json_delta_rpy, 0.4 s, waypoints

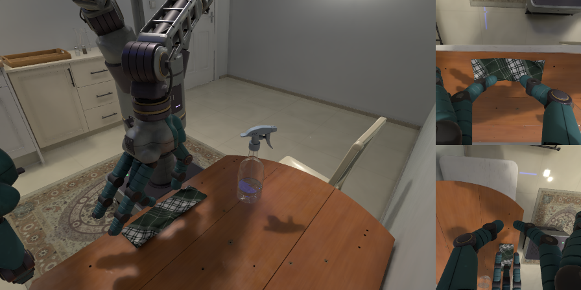R 678 -763 942, -1 0 -100, -100 -9 1, 24, tips 0 -27 232, 37 164 207, 0 25 234, -37 164 207. L 663 -432 878, 0 0 -100, -2 100 0, 60, tips 0 45 232, 37 -165 206, 0 -43 234, -37 -164 206. Camera 1115 -720 1354, -56 64 -53, 74 67 2

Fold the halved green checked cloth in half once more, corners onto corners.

{"right": {"position": {"x": -0.1, "y": -0.1, "z": -0.1}, "thumb": {"thumb_x": 0.0, "thumb_y": -1.0, "thumb_z": -0.2}, "index": {"index_x": 0.0, "index_y": -0.1, "index_z": 0.1}, "middle": {"middle_x": 0.0, "middle_y": -0.3, "middle_z": -0.1}, "ring": {"ring_x": 0.0, "ring_y": 0.3, "ring_z": 0.2}}, "left": {"position": {"x": -1.7, "y": -4.4, "z": -58.4}, "rotation": {"roll": -0.2, "pitch": 0.0, "yaw": -0.6}, "thumb": {"thumb_x": 0.0, "thumb_y": 0.2, "thumb_z": -0.1}, "index": {"index_x": 0.0, "index_y": 0.1, "index_z": 0.1}, "middle": {"middle_x": 0.0, "middle_y": -0.1, "middle_z": -0.1}, "ring": {"ring_x": 0.0, "ring_y": -0.3, "ring_z": 0.4}}}
